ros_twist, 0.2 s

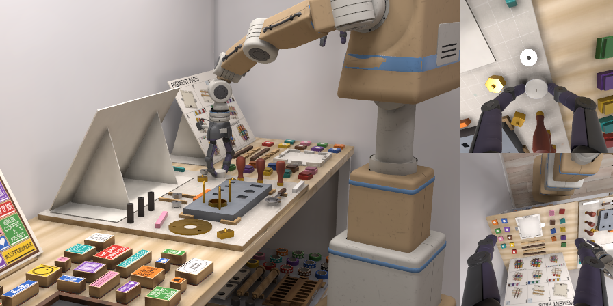R 287 -197 401, 0 0 -100, 0 100 0, 126, tips 0 -74 146, 0 74 147. L 475 142 35, 0 0 -100, -6 -100 0, 33, tips 0 26 146, 0 -24 146. Base. Camera -598 1701 540, 54 -81 -23, -83 -56 1

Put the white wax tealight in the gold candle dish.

right_twist: {linear: {x: 0.000, y: 0.000, z: 0.000}, angular: {x: 0.00, y: 0.00, z: 0.00}}
right_gripper: {position: 0.126}
right_thumb: {thumb_x: 0.000, thumb_y: 0.000, thumb_z: 0.000}
right_index: {index_x: 0.000, index_y: 0.000, index_z: 0.000}
left_twist: {linear: {x: -0.005, y: 0.004, z: 0.040}, angular: {x: 0.00, y: 0.00, z: 0.00}}
left_gripper: {position: 0.018}
left_thumb: {thumb_x: 0.000, thumb_y: -0.007, thumb_z: -0.001}
left_index: {index_x: 0.000, index_y: 0.009, index_z: -0.002}
cmd_vel: {linear: {x: 0.000, y: 0.000}, angular: {z: 0.00}}
